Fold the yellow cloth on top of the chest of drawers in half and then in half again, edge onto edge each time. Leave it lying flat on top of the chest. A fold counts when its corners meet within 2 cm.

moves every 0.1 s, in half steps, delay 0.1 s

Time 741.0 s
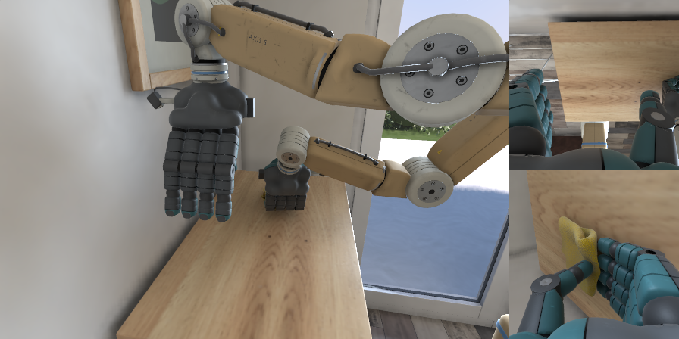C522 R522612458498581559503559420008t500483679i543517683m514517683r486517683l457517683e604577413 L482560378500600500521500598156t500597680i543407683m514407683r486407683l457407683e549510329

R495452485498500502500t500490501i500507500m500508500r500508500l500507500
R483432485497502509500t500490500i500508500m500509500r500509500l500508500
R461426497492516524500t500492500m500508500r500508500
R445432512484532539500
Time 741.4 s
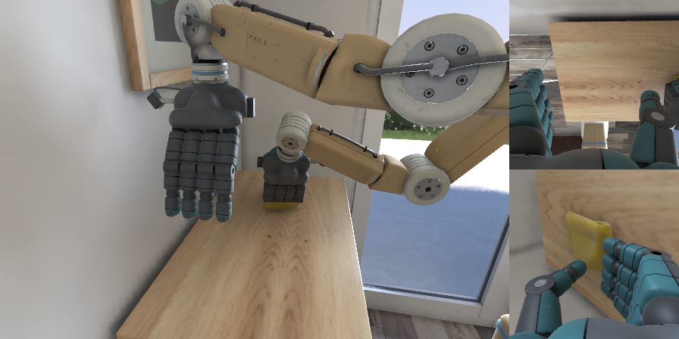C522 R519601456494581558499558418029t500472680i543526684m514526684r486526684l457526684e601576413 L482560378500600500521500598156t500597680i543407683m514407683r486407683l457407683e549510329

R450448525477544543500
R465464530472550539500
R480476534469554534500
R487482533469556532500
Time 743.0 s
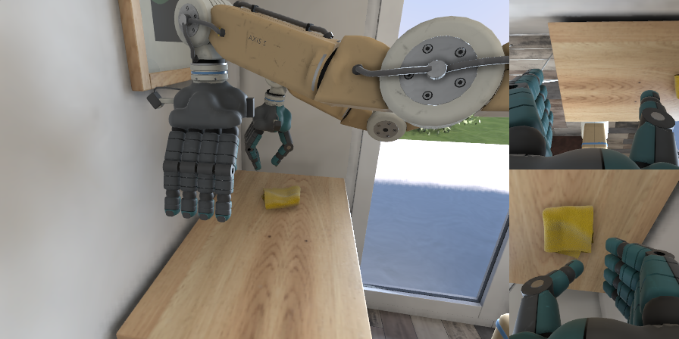C522 R510587477489599510401490493035t500468681i543529684m514529684r486529684l457529684e594547452 L482560378500600500521500598156t500597680i543407683m514407683r486407683l457407683e549510329

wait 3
R504496497
hold
hold
R506500497498510500500
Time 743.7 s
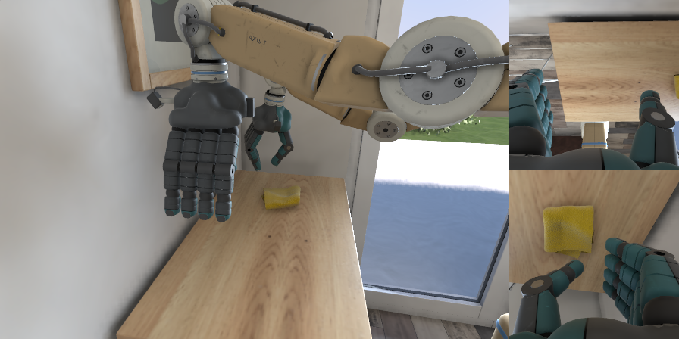C522 R510587477489599510401490493035t500468681i543529684m514529684r486529684l457529684e594547452 L482560378500600500521500598156t500597680i543407683m514407683r486407683l457407683e549510329

R510504498496522501500t500499500i500501500l500501500
R514512502492538501500
R517518503488552502500m500501500r500501500
R519522503486560500500t500499500
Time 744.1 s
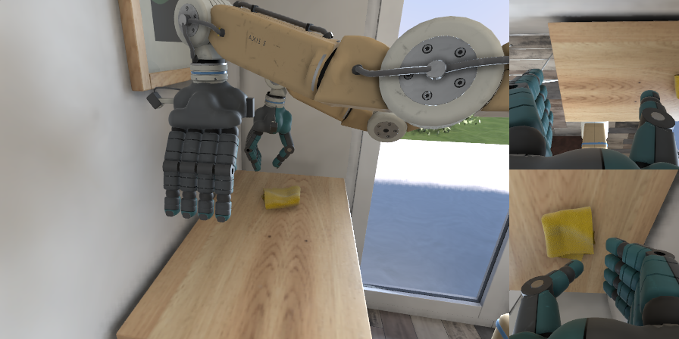C522 R511589478490599509401490509036t500468681i543529684m514529684r486529684l457529684e595548452 L482560378500600500521500598156t500597680i543407683m514407683r486407683l457407683e549510329

R521522502487562498500t500498500i500501500m500501500r500501500l500501500
R521522502487564496500
R521522502487564496500i500502500m500502500r500502500l500502500
R521520502487564496500
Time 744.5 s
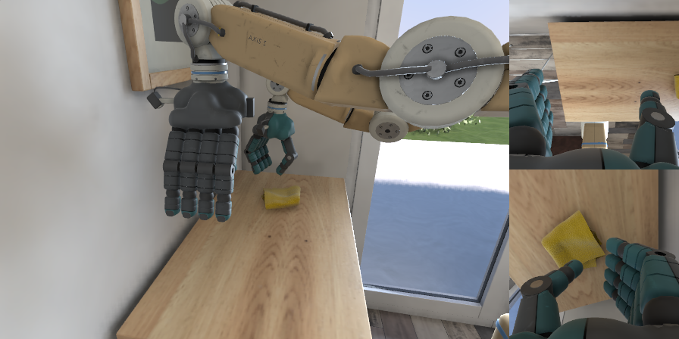C522 R515595479494600503416494554038t500466681i543530684m514530684r486530684l457530684e596548454 L482560378500600500521500598156t500597680i543407683m514407683r486407683l457407683e549510329

R521520502489564496500t500498500
R521518502489564496500
R523518502491564493500i500501500m500501500r500501500l500501500
R523518502490562492500
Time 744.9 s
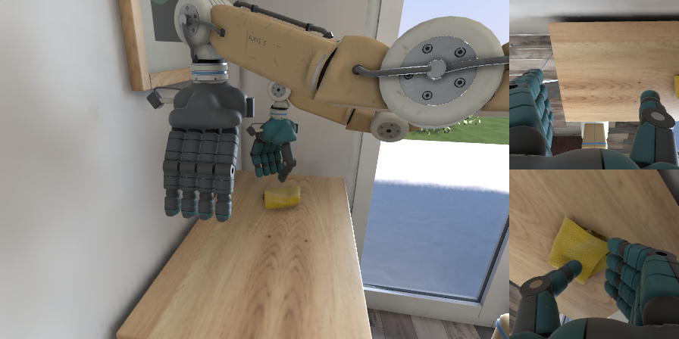C522 R519600480497600496452502588041t500465681i543532684m514532684r486532684l457532684e598549455 L482560378500600500521500598156t500597680i543407683m514407683r486407683l457407683e549510329

R520516501491556493500
R514510500493540495500
R512504498497526496500
R506498497500512498500
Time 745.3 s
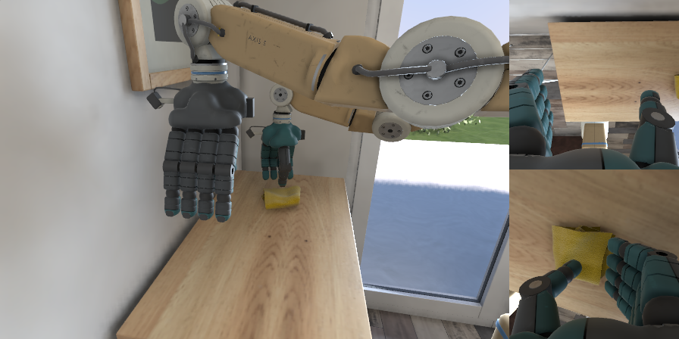C522 R522605481500599490491510599042t500464681i543532684m514532684r486532684l457532684e600549457 L482560378500600500521500598156t500597680i543407683m514407683r486407683l457407683e549510329

hold
hold
hold
R504512497t500498500i500502500m500502500r500502500l500502500
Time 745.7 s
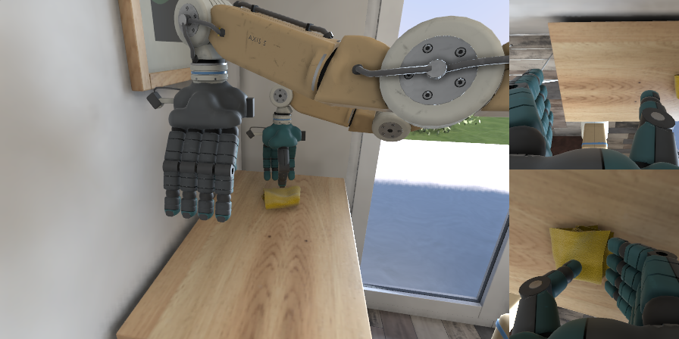C522 R523605481501599490496510599042t500464681i543533684m514533684r486533684l457533684e600549457 L482560378500600500521500598156t500597680i543407683m514407683r486407683l457407683e549510329

R504530499
R504540499
R502538500
R504526497
